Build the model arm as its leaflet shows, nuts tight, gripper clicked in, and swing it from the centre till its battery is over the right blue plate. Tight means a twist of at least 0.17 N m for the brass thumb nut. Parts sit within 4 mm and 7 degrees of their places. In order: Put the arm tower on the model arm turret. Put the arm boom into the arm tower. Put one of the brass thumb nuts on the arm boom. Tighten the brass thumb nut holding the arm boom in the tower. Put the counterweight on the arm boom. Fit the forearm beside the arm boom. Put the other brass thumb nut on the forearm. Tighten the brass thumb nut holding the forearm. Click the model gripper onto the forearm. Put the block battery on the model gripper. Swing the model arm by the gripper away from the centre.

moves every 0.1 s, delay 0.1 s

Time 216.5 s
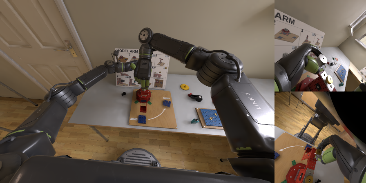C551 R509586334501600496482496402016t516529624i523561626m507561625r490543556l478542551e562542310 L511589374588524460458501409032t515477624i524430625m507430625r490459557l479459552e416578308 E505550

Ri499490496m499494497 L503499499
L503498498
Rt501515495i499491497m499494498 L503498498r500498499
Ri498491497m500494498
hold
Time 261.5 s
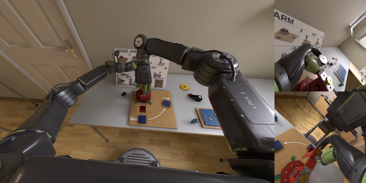C551 R509591334497600497508497400029t515525624i524569625m507569625r490540566l479539560e559541310 L512589374588524460458501409032t515477624i523431625m506430625r490457556l478458551e417578308 E505550

R503501500500502499500i500495500m500495500 L501499499
R502501499500503500500t500504500i500497500m500497500
R502500499500506500500t501499500i500499500m500499499 Lt501480495i500509498
R501500499500514500500t502509498i499495499m499494498r500500499l500501499
R501501498499524500500t503520494i498491497m499489496r500500497l500500497e518502498
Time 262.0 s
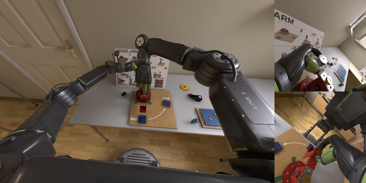C551 R510591334498600498500498400022t514527624i524563625m507565626r490540566l479539560e560541311 L512589374588524460459501409032t515477624i523431625m506430625r490457556l478458551e417578309 E505550

R501500498499538499500t504528490i498487495m499486494l501500497
R501500498499549499500t505526491i498489496r500500497l501500497e542502492
R501501499498553500500t505521493i499490497m499486494r500500497l501501497
R501500500498554500500t502512497i499494499m500490497r500500497e547496484
R501500500499554499500t502510497m500491497r500500497l500500498
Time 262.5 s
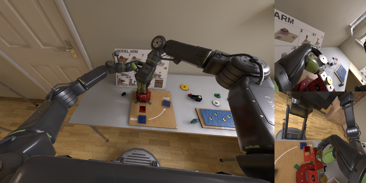C551 R509592333498600497429497430014t514533623i524560625m506564625r490540562l479540555e578542307 L512589374588524460459501409032t515477624i524431625m507430625r490457556l478458551e417578309 E505550

R501500501499551499500t501508498i499495498m500492497r500500497l500500498e540488479
R501500501499545500500t500505499i499496499m500493498l500500498
R501500501500540500500t499503499i499497499m500494498r500501497l500501498e522479483
R501501501500535500500
R501501501500531500500l500501499
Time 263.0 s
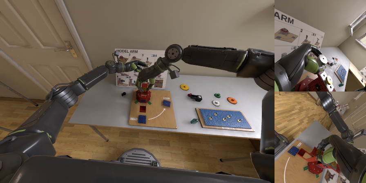C551 R509591334498600497400498507016t514531624i524560625m507564626r490541557l479540552e596534297 L512589375588524460459501409032t515477624i524431625m507430625r490457556l478458551e417578309 E505550

R501501501500527500500r499502500l500501500e501473491
R502500501500525500500t499508498i499496499m500494498r499502500l500501500
R502500501500525499500t499510498r499502499
R501501500499526499500m499494498l500500499e483463493
R501501500499527499500t499509498e483472496
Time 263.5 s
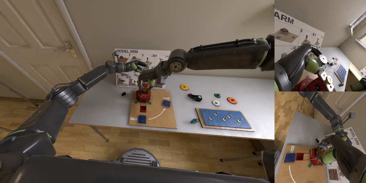C551 R509592334497600497416500554016t513530624i524560625m507563625r490543557l478542552e596518292 L512589375588524460459501409032t515477624i524430625m507430625r490457556l478458551e417578309 E505550

R502501500500528499500t499508498i499497499m499495498e489487500
R502501500500532499500t499506498i500498499m500496499e493500505
R502500501499537499500t499505499i500499499
R501500501499543499500t500505499r500500501l501500501
R502501501500548498500t502507499
